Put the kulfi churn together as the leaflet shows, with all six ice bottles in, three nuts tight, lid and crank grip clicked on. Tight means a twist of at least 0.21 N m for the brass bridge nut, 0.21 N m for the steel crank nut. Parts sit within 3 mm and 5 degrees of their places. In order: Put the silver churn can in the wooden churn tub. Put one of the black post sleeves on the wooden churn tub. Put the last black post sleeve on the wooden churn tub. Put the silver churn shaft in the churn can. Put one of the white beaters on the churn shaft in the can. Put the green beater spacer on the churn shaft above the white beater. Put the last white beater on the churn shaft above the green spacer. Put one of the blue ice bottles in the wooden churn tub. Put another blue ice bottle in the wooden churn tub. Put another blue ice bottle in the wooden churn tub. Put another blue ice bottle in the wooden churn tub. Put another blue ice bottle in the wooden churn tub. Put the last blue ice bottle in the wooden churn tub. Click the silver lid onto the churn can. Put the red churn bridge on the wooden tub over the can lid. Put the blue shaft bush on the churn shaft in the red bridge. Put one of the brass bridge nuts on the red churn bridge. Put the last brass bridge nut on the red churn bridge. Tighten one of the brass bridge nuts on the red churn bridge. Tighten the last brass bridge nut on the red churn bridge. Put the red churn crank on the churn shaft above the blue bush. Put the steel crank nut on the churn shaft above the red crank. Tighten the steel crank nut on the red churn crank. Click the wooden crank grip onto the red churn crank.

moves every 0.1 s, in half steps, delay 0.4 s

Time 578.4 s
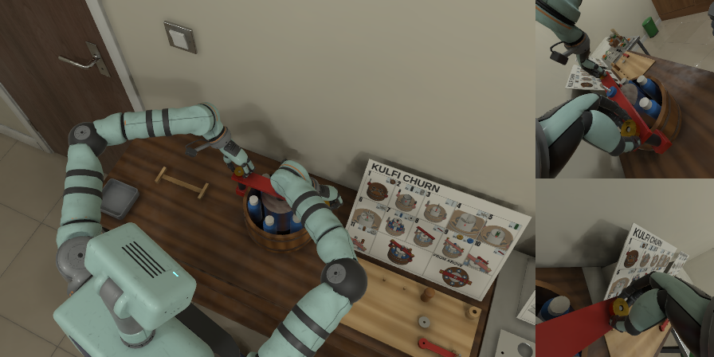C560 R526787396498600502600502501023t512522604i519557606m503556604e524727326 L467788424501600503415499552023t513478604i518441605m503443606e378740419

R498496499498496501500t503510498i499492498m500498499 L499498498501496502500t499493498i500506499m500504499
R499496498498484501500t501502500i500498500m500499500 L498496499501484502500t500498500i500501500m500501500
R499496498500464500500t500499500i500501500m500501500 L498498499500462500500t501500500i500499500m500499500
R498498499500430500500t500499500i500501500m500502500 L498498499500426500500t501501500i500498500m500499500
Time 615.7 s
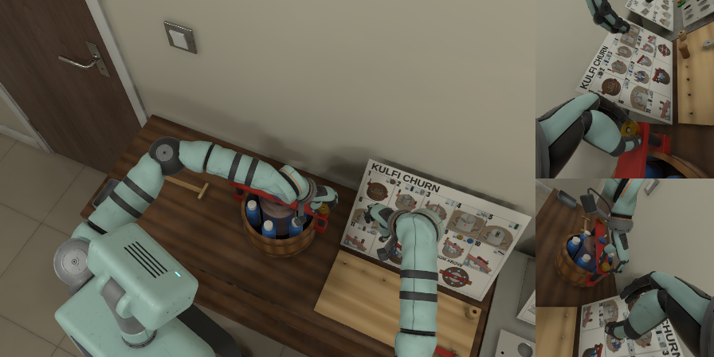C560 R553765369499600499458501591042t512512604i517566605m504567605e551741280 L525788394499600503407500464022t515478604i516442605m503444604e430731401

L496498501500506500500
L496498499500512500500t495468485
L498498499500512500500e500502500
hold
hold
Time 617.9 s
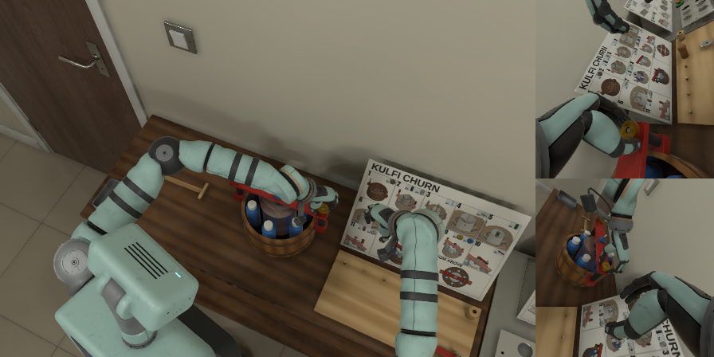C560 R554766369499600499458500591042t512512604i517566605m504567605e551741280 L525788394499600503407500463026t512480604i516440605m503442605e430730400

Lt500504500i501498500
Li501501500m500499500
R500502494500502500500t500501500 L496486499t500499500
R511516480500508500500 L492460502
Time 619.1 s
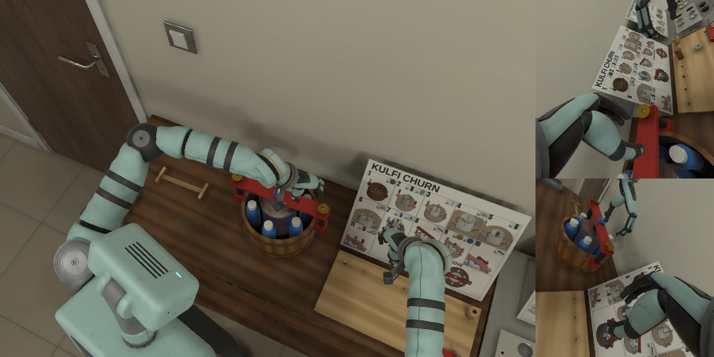C560 R562777358499600499475500597041t512513604i517566605m504567605e551744267 L511778399500600503405501470042t513488604i518433605m503434605e418724406

R545560441500526500500 L403484537499512502500e407502509
R543558439500526500500 L401484538499512502500
R543558435498528499500 L399484538499510502500
R545558435498526499500 L398482536499510502500
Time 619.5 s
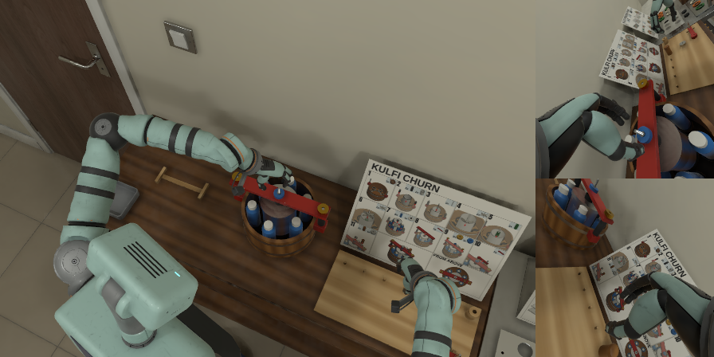C560 R574792344499600500495500600041t512513604i517566605m504567605e549746253 L490775406500600503402501479042t513488604i518433605m503434605e396724414

R546558436500526500500 L398480534501512502500
R546560438500528500500 L397484532501512502500
R543558441499526498500 L397486532499512502500
R535550450499522498500 L398486534498512501500
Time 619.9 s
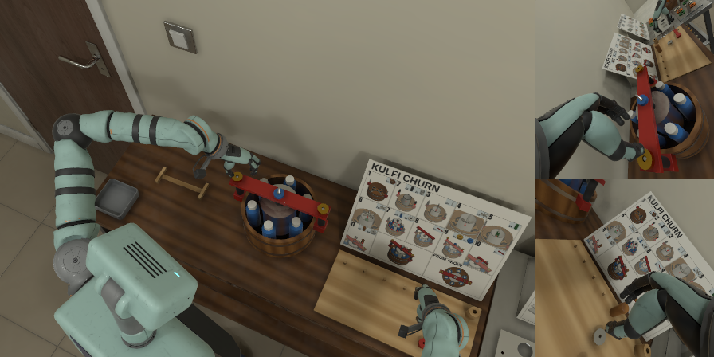C560 R584805330499600499516501599041t512513604i517566605m504567605e546746245 L468771414500600503401501487042t513488604i518433605m503434605e374725414

R528538460499518498500e502508499 L403486533498512501500
R519526472499512498500e502506501 L414488525499510502500
R509514483499506498500e502506501 L429490521499508502500
R503506491 L453494516499506502500
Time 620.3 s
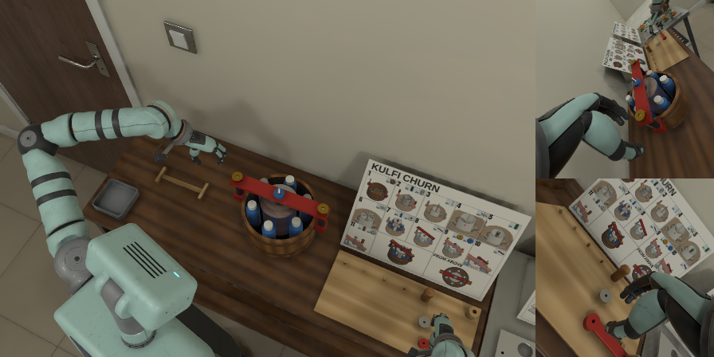C560 R595820316498600500536501593041t512513604i517566605m504567605e545748240 L444768422501600504400501497042t513488604i518433605m503434605e348728407

R501498498500502500500 L474496512
L487498506
R498496499
hold
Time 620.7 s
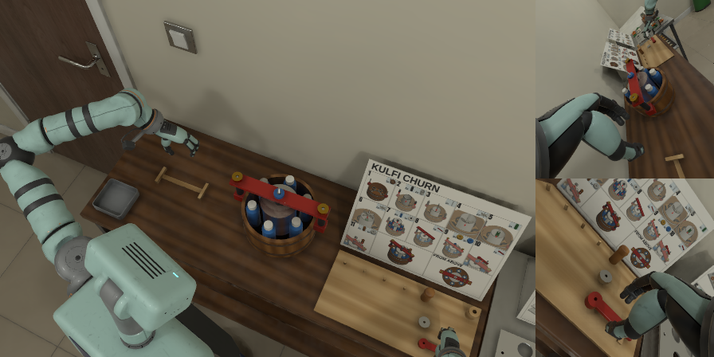C560 R598825312499600500542501591041t512513604i517566605m504567605e545749240 L430766427501600503400501503042t513488604i518433605m503434605e340728401

hold
hold
hold
L499498498
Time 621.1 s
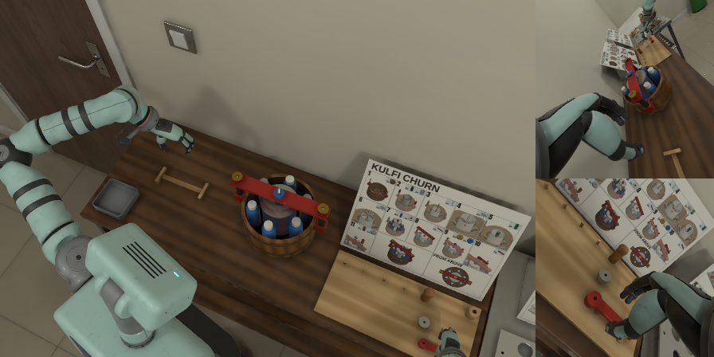C560 R598825312499600500542501591041t512513604i517566605m504567605e545749240 L427766428500600503400500504042t513488604i518433605m503434605e338728400

hold
L499498498
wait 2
R501514502t500502500i500498500m500498500
R501532504t500501500i500499500m500499500
R501534504t501510499i500494499m500497499
R501526502t500502500i500498500m500498500
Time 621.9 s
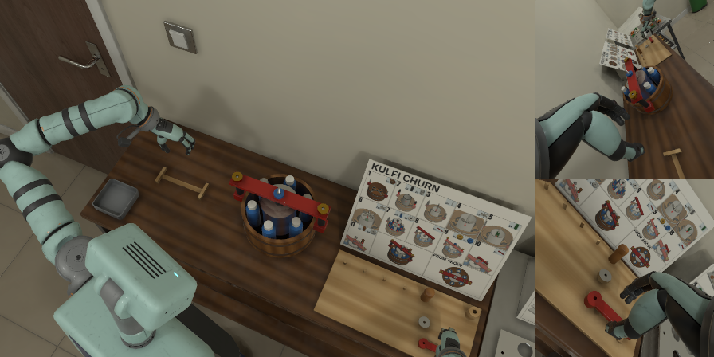C560 R598825312499600500542501591041t512513604i517566605m504567605e545749240 L428766428500600503400500504042t513488604i518433605m503434605e338728400

R499514502t500505500i500496500m500497500
Rt501516496i500489498m500493498
R498496499t500501500i500499500m500499500
Rt500496501m500500501
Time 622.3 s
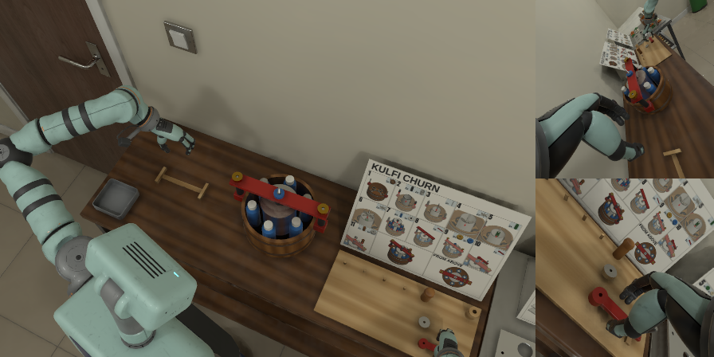C560 R599831312498600500542501591034t513517604i517563605m504565605e546753242 L428766428500600503400500504042t513488604i518433605m503434605e338728400

hold
Rt500501501i500497501m500496501
Rt500505500i500496500m500494499
Ri500495500m500494499
